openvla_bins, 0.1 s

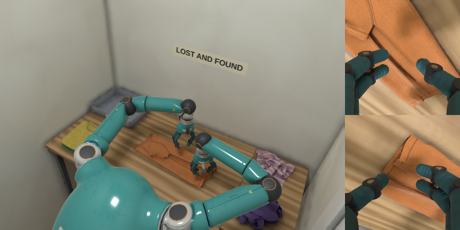R 144 263 1265, 7 67 74, -100 6 4, 35, tips 0 -27 146, 12 26 147, -12 26 147. L 56 150 1376, -7 80 59, 97 -8 23, 36, tips 0 27 146, 12 -26 147, -12 -26 147. Base. Camera 1885, 4 -78 -63

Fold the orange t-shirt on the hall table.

127 130 129 128 135 135 75 128 127 128 128 128 128 128 128 128 137 132 127 127 139 136 76 128 128 128 128 128 128 128 128 128 128 128 128
